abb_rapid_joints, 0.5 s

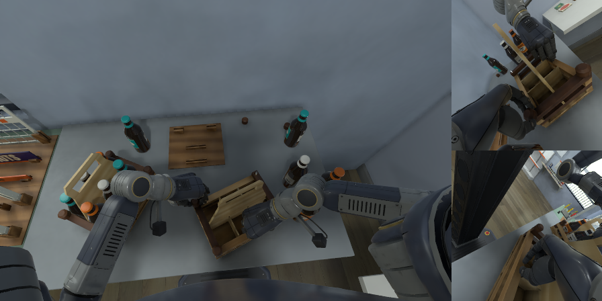R joints 76 58 -141 111 74 -40 -73, 211 -105 87, 9 4 -99, -36 93 1, 0, tips 15 37 124, 16 58 125, 6 44 74, -9 40 67, -21 39 59. L joints -60 -18 41 109 41 -73 -56, 307 67 110, 0 0 -100, -26 96 0, 18, tips 17 -29 124, 24 -63 125, 6 -62 125, -10 -42 56, -22 -41 51. Torso joints 750. Base. Head -6 60. Camera 97 -6 774, 49 -5 -87, -10 -99 0
T_ROB_R: MoveAbsJ [76.0,58.4,-140.8,111.3,73.8,-40.5,-73.5], vmax, fine, tool0;
T_ROB_R: g_MoveTo 0.0;
T_ROB_R: Set_thumb [15.1,36.6,124.2];
T_ROB_R: Set_index [15.8,57.8,125.3];
T_ROB_R: Set_middle [6.4,43.7,74.4];
T_ROB_R: Set_ring [-9.5,40.2,66.5];
T_ROB_R: Set_little [-21.1,39.0,59.4];
T_ROB_L: MoveAbsJ [-60.1,-17.5,40.6,109.0,41.4,-73.1,-56.0], vmax, fine, tool0;
T_ROB_L: g_MoveTo 18.1;
T_ROB_L: Set_thumb [16.7,-29.0,124.1];
T_ROB_L: Set_index [24.4,-62.7,125.4];
T_ROB_L: Set_middle [6.4,-61.5,125.0];
T_ROB_L: Set_ring [-10.1,-42.2,56.2];
T_ROB_L: Set_little [-21.7,-41.5,51.0];
Set_torso [749.8];
Set_base [0.0,0.0,0.0];
Set_head [-5.7,60.1];

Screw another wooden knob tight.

T_ROB_R: MoveAbsJ [75.9,57.9,-141.3,109.8,74.0,-40.1,-74.5], vmax, fine, tool0;
T_ROB_R: g_MoveTo 3.4;
T_ROB_R: Set_thumb [16.1,34.3,125.0];
T_ROB_R: Set_index [15.0,61.8,126.2];
T_ROB_R: Set_middle [6.4,43.6,74.5];
T_ROB_R: Set_little [-21.0,39.1,59.2];
T_ROB_L: MoveAbsJ [-59.6,-18.1,39.6,109.5,40.7,-72.0,-54.0], vmax, fine, tool0;
T_ROB_L: g_MoveTo 3.1;
T_ROB_L: Set_thumb [16.8,-61.1,110.1];
T_ROB_L: Set_index [21.2,-44.8,119.2];
T_ROB_L: Set_middle [5.1,-48.3,118.1];
T_ROB_L: Set_ring [-10.2,-42.8,55.6];
T_ROB_L: Set_little [-21.4,-41.5,50.9];
Set_base [0.1,0.0,0.0];
Set_head [-5.8,60.1];
